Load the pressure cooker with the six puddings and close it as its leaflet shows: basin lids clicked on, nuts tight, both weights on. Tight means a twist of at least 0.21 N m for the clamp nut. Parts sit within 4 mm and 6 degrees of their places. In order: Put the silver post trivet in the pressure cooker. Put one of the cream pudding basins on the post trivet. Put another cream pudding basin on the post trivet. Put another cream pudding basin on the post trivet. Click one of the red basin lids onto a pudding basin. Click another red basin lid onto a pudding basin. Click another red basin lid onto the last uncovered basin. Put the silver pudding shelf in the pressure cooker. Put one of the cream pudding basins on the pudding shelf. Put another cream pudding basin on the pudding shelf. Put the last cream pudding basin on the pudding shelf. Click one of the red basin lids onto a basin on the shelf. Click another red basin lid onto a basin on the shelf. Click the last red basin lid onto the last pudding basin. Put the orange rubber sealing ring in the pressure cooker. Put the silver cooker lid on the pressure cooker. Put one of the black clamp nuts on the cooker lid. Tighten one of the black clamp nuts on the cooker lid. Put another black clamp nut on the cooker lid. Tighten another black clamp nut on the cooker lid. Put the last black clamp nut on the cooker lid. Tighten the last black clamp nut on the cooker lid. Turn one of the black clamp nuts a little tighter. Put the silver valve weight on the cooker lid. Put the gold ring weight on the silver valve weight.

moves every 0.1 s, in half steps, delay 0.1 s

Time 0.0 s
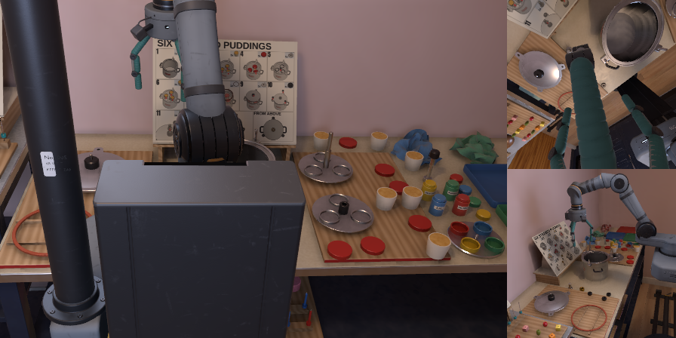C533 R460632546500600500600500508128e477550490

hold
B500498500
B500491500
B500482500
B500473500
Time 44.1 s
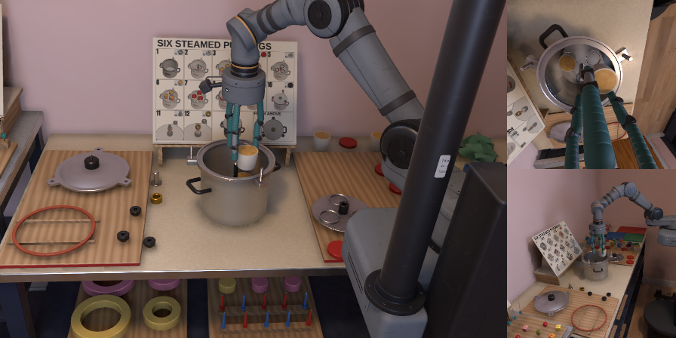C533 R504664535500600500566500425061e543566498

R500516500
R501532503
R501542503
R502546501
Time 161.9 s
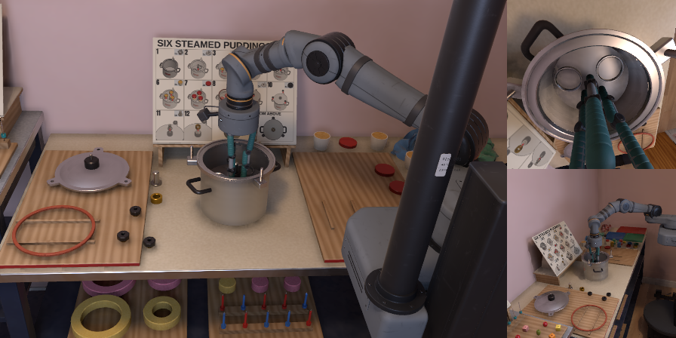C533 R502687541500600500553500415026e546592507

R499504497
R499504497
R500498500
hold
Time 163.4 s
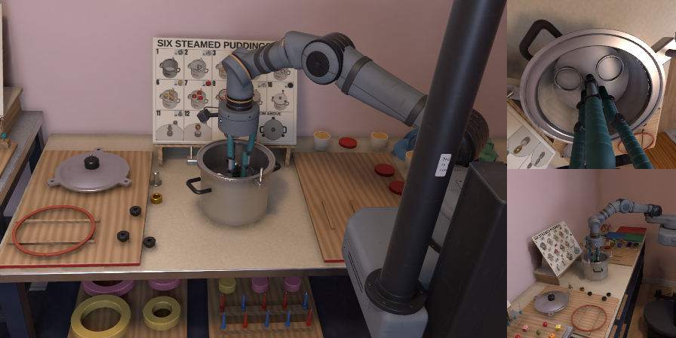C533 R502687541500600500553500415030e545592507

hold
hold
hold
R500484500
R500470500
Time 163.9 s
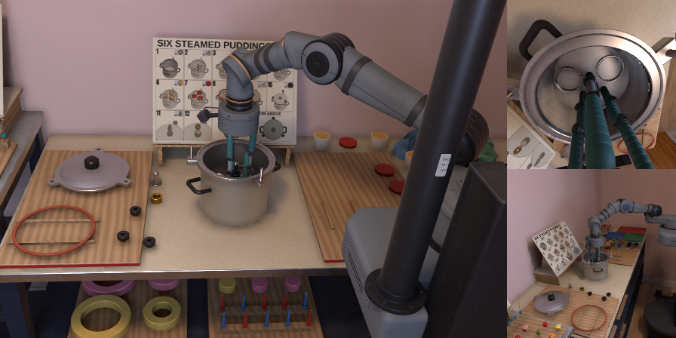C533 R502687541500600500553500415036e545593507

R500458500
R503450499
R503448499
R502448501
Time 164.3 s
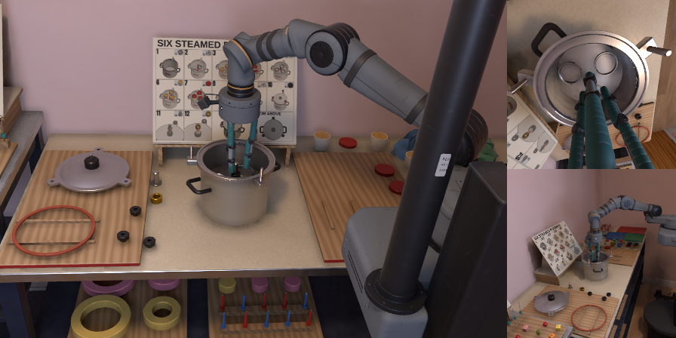C533 R503677541500600500553500415036e547587506

R500450500
R498454499
R500472500
R500492500
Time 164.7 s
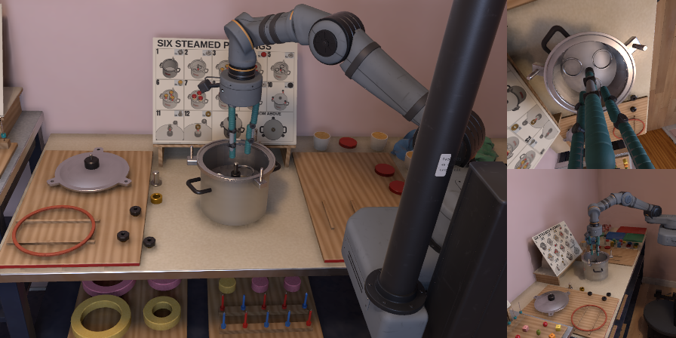C533 R503667541500600500553500415036e548581505

hold
hold
R500484500
R500464500
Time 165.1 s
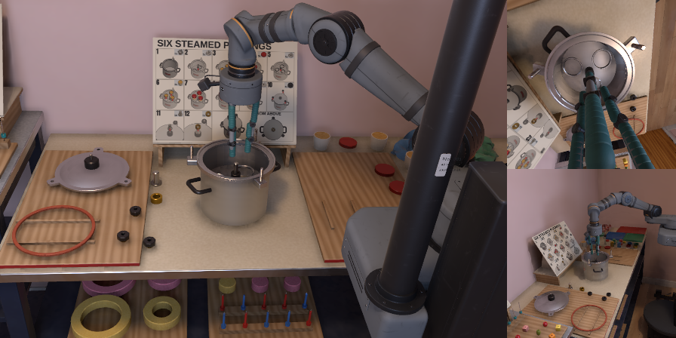C533 R503666541501600500553500415036e547581505

R504454502
R509454504500498500539
R518464509500490500500
R530476512501478498500
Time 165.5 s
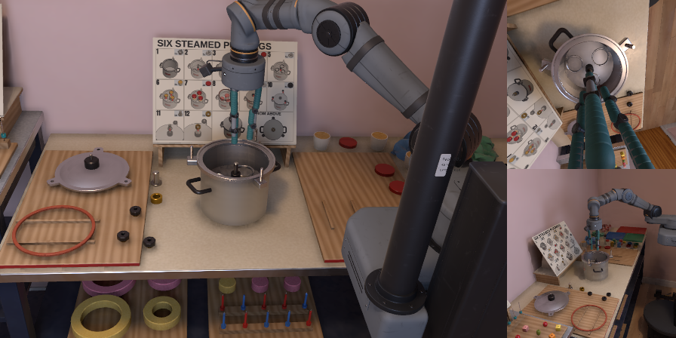C533 R504656541500600500554500416037e548576504

R540490515499470497500
R545496517499468497500
R549500519499468497500
R549500519501468498500
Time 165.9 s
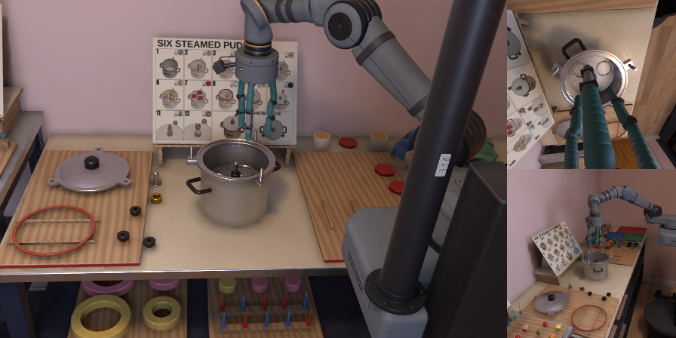C533 R513654545501600501572499430069e554573505

R550502520501468498500
R550502520499466497500
R550502522499468497500
R550502522501468498500
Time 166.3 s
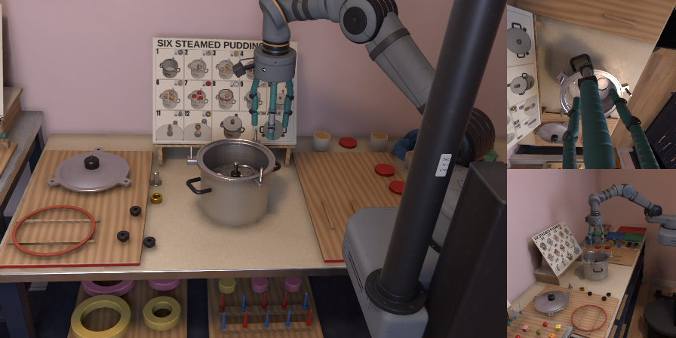C533 R524654549502600501587498451075e561570506

R550504520501468498500
R549504519499468497500
R548504521499468497500
R551504522499468497500e535502510
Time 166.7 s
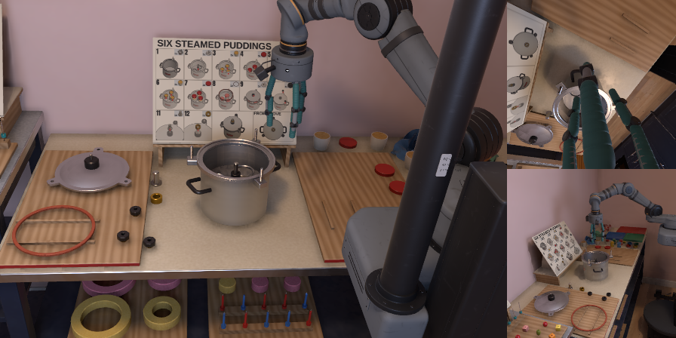C533 R535655553503600502597497474075e568568508

R555506524501470498500
R559510524500472500500
R567512528498470499500
R574514535501468498500
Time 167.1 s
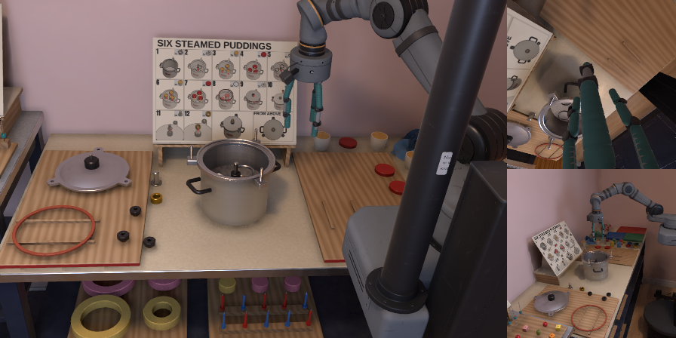C533 R548657558504600503600496498075e577568510

R581516534501468498500
R583516531501468498500
R581516530501468498500
R578518531501468498500
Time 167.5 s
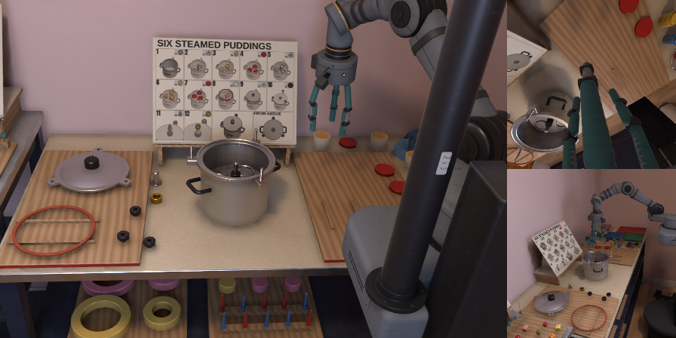C533 R565661566504600504597495523075e587568513

R578520531499468497500
R580520532499468497500
R581520534501468498500
R580520536501468498500
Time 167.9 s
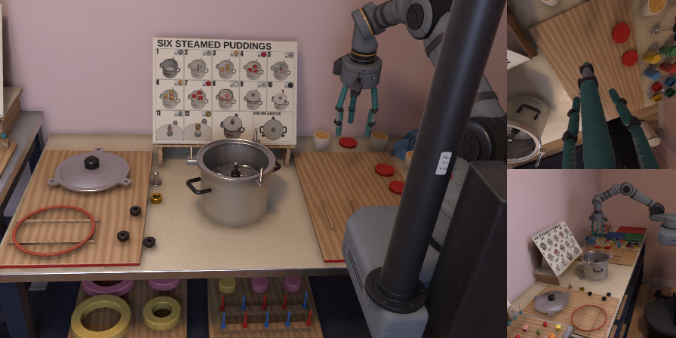C533 R583665572504600505588494547075e597570516

R578520535501466498500
R580520536501466498500
R580522536501468498500
R581522534501468498500
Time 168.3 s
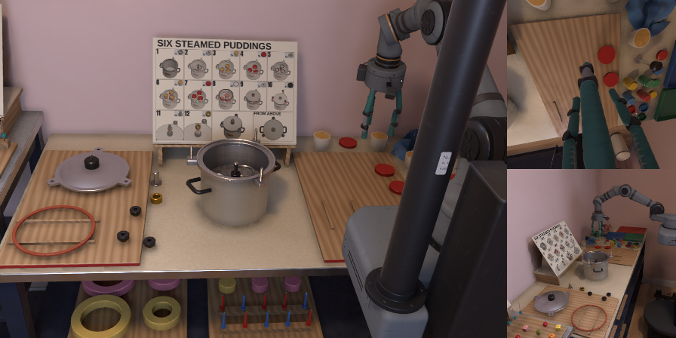C533 R601669580504600506573493568075e607575521

R579520534502466496500e543534516
R577520533502466496500
R578518531501468498500
R577518533503468499500
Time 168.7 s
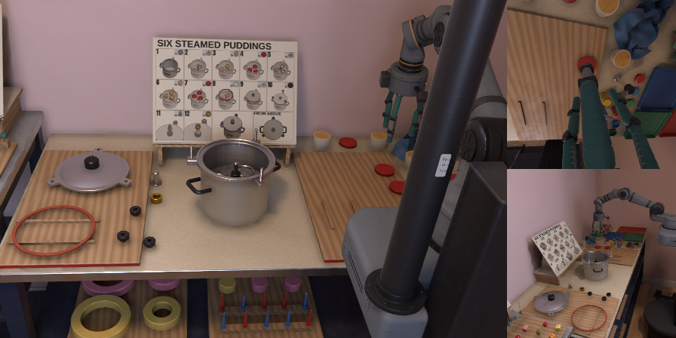C533 R619674587504600507554492584075e616582525

R575522529501468498500
R569526527501468498500
R553540523501478498500
R536552517503490499500
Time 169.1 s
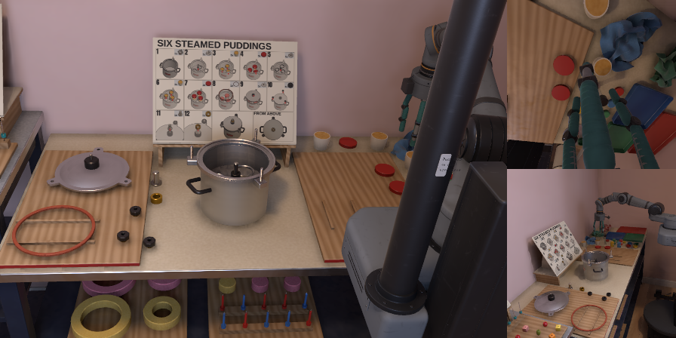C533 R635679593502600508532492594075e625592529

R520552510
R513546506
R506536505501500498500
R503526504
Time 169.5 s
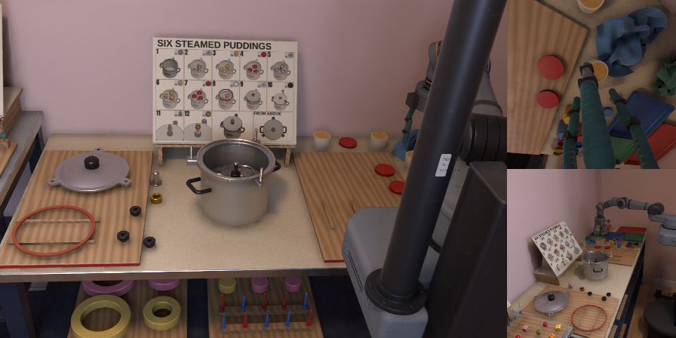C533 R639690594502600508530492595075e628603532

R503512504
hold
R500500500
hold
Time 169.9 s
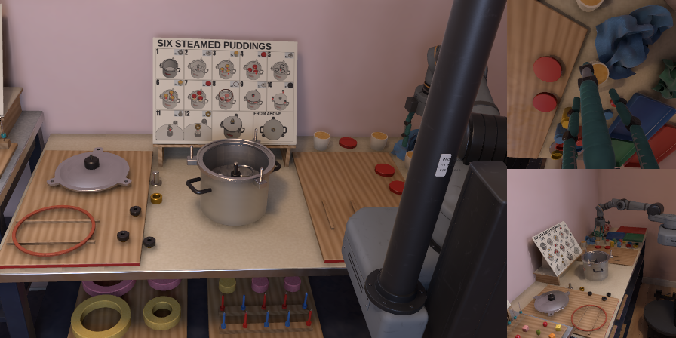C533 R640693595503600508530491595075e628606532

R499502502
R498514499
R496526498500500500495
R498532499
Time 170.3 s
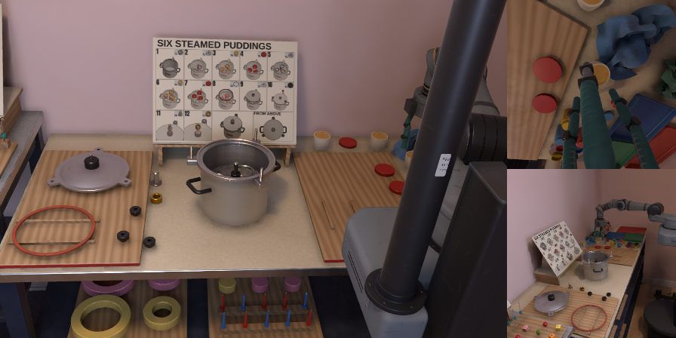C533 R639695595503600508530492595075e628607532

R498534499
R500532500
R502524501
hold
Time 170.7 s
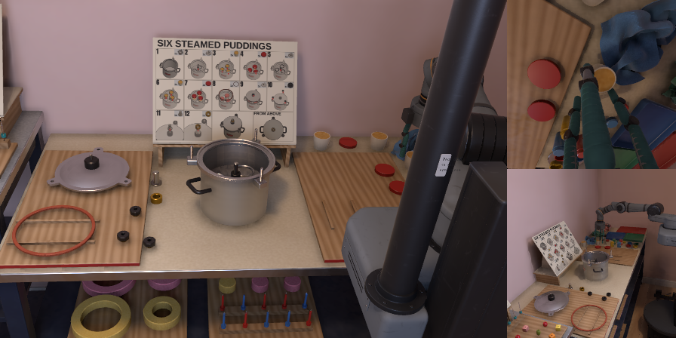C533 R639702594503600508530492595070e627612533

hold
R500500500
hold
R500500500500500500488
hold
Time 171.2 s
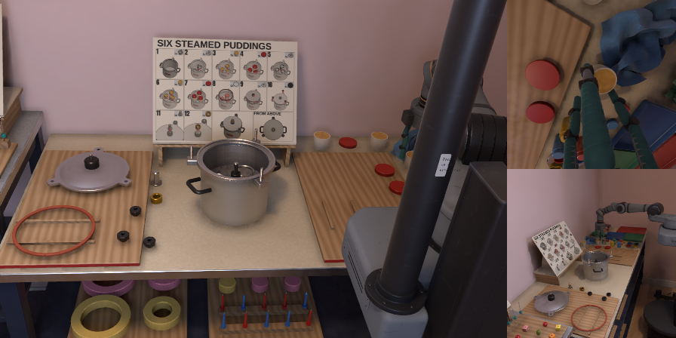C533 R639703595503600508530491595070e627613533

hold
hold
hold
hold
R500502500500500500505
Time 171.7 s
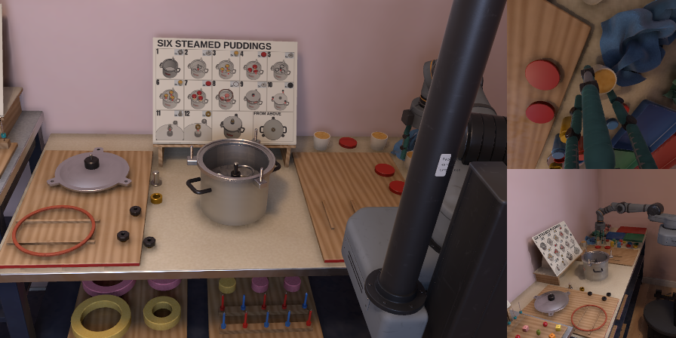C533 R639703595503600508530491595062e627613533

hold
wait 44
R498486499
R498470499
R498456499
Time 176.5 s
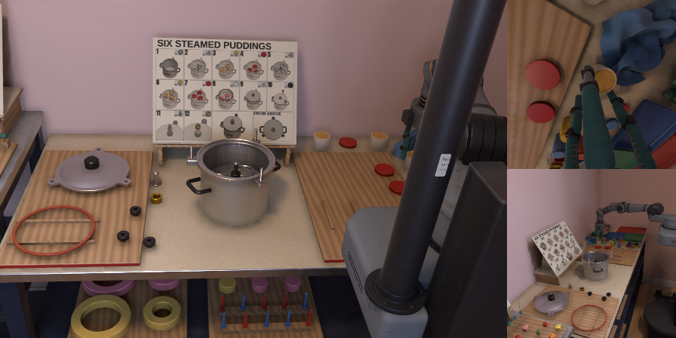C533 R639702594503600508530492595062e627612533

R495452496
R489448495
R486444493e498456490
R479432492
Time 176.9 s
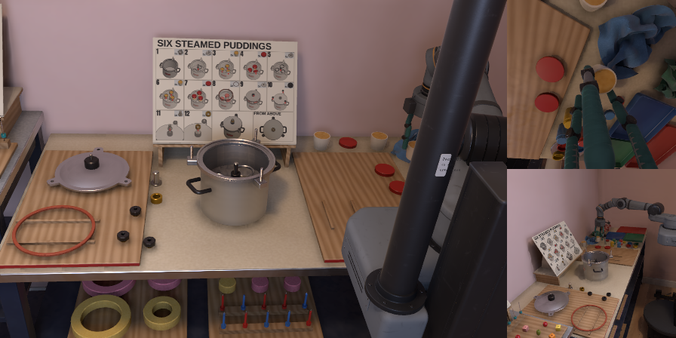C533 R638692594503600509530491595062e627602532

R473422487
R459422483500506500500
R448430479500514500500
R436442472498522499500
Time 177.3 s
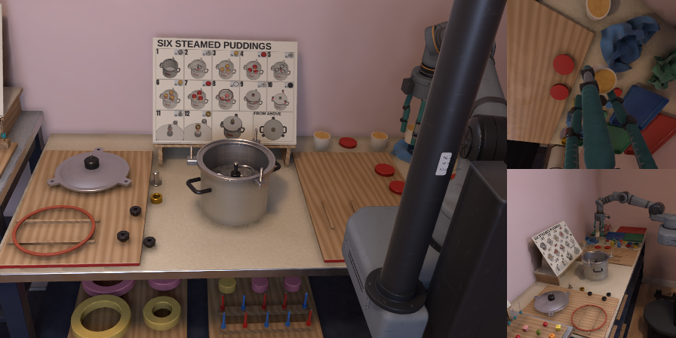C533 R632676592503600509531490594062e625589528

R430452466497530501500
R426454465499532502500
R424454464499532502500
R422456463498534499500
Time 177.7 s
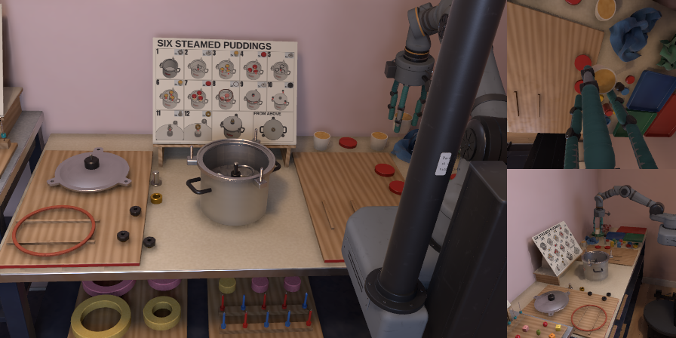C533 R617664585505600508550490586062e616576522

R422460463498534499500e456474477
R418466463500532500500
R421470462499532502500
R422476463499532502500
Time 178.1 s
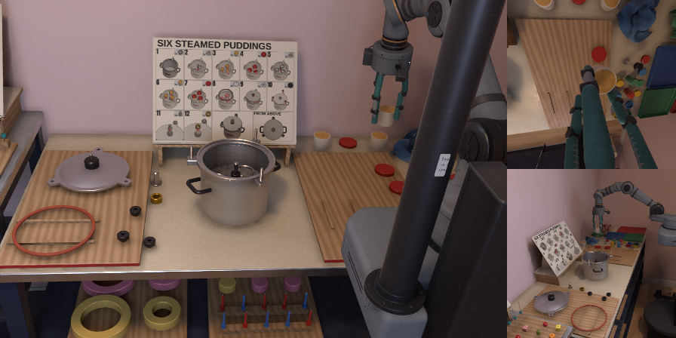C533 R599655577507600507571490570062e606568516

R427484467498532499500
R425490466498532499500
R425494466500534500500
R425496462500534500500
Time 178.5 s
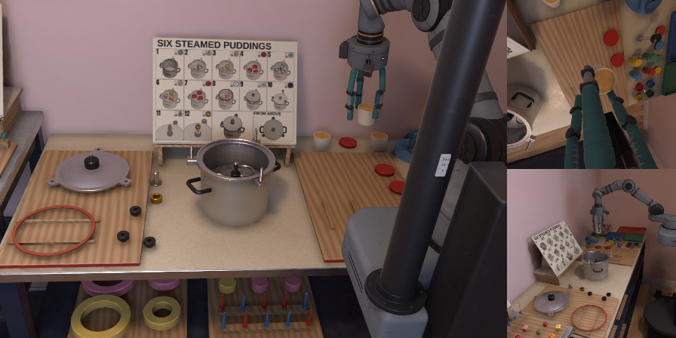C533 R582651570508600504586491550062e596565512

R423498461500532500500
R421502462501532503500
R422504465499532502500
R423502465500532500500
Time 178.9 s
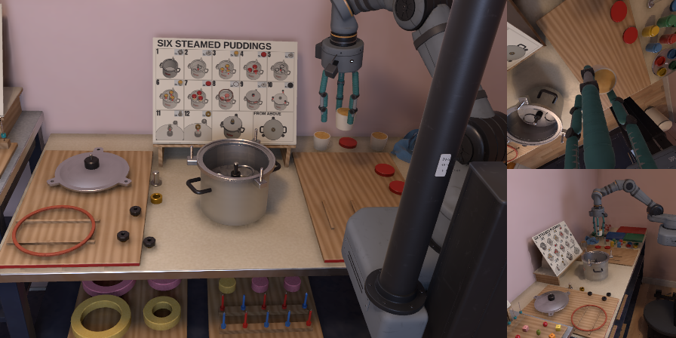C533 R565651562509600503596491527062e586564509

R422502465500534500500
R422500465500534500500
R423498465500532500500e453514491
R423498465500532500500
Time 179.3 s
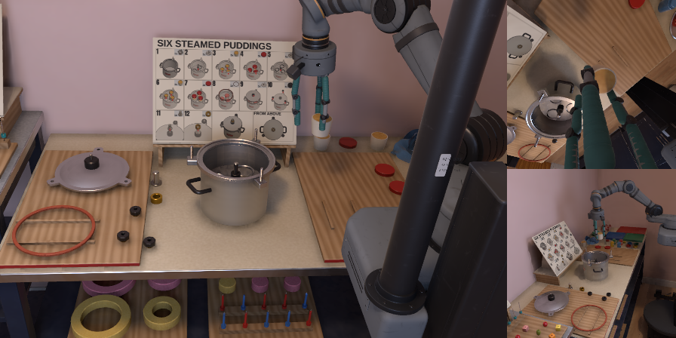C533 R548652554509600500600491501062e575565508

R423498465502532501500
R422500463502532501500
R422500463500532500500
R423502465499534502500
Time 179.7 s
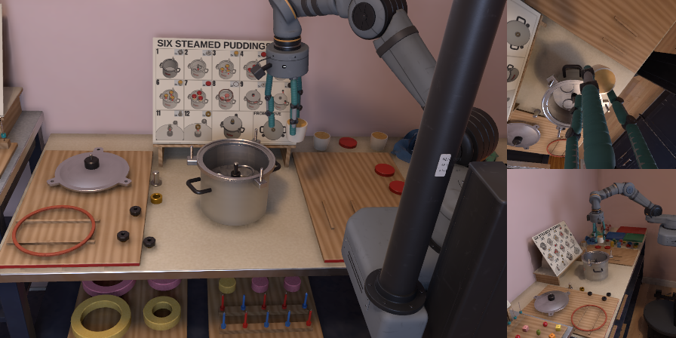C533 R530651546509600498597491476062e564568505

R424504468499534502500
R425502466500532500500
R429502468502530501500
R441516474502524501500
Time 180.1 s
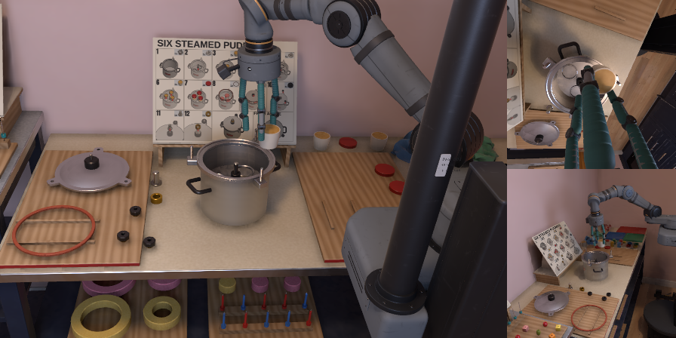C533 R514652539508600495587491452062e551572504

R459532483500518500500
R480542490
R493542497
R498534499
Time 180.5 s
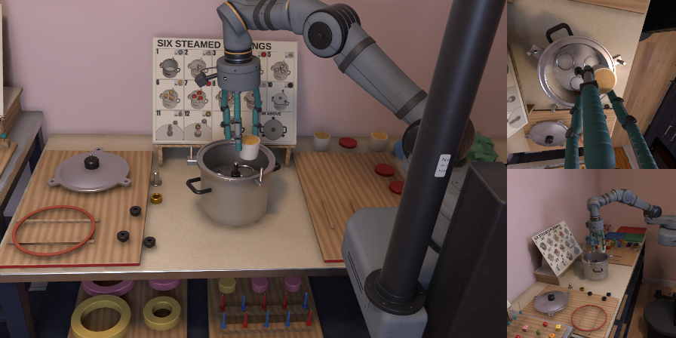C533 R504658535508600494579490440062e544577503

R502526501e505516503
R502514501
hold
hold
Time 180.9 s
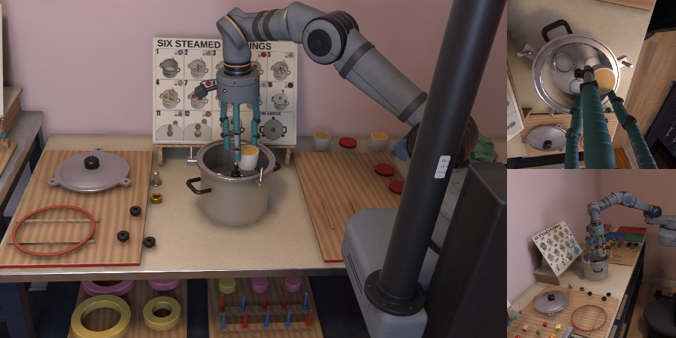C533 R504664535507600495580491440062e544580503

hold
hold
R501514498
R502528496
